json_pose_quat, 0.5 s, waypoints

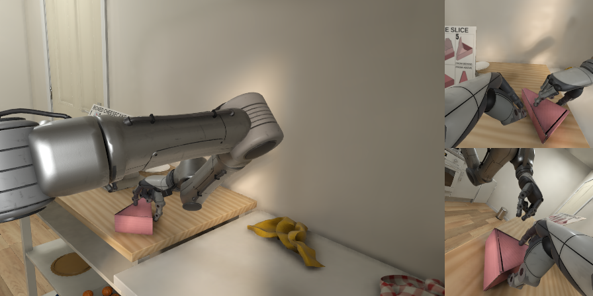R 623 14 54, 3 32 -95, 8 94 32, 45, tips 12 9 134, 17 94 135, 7 47 80, -11 43 71. L 590 119 115, 5 -57 -82, -100 -10 0, 0, tips 17 -41 135, 17 -61 136, 6 -47 80, -11 -43 72. Base. Camera -119 -633 527, 85 45 -27, 48 -87 6
{"right": {"position": [0.623, 0.014, 0.054], "rotation": [0.008, 0.044, 0.986, 0.160], "gripper": 0.045, "thumb": [0.012, 0.009, 0.134], "index": [0.017, 0.094, 0.135], "middle": [0.007, 0.047, 0.080], "ring": [-0.011, 0.043, 0.071]}, "left": {"position": [0.590, 0.119, 0.115], "rotation": [0.202, 0.707, -0.641, 0.221], "gripper": 0.000, "thumb": [0.017, -0.041, 0.135], "index": [0.017, -0.061, 0.136], "middle": [0.006, -0.047, 0.080], "ring": [-0.011, -0.043, 0.072]}, "base": [0.000, 0.000, 0.000]}

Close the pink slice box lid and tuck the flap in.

{"right": {"position": [0.626, 0.010, 0.060], "rotation": [0.008, 0.045, 0.987, 0.157], "gripper": 0.054, "thumb": [0.010, 0.000, 0.134], "index": [0.016, 0.099, 0.136]}, "left": {"position": [0.590, 0.125, 0.124], "gripper": 0.005, "thumb": [0.016, -0.033, 0.135], "index": [0.016, -0.067, 0.136], "middle": [0.007, -0.047, 0.080]}}
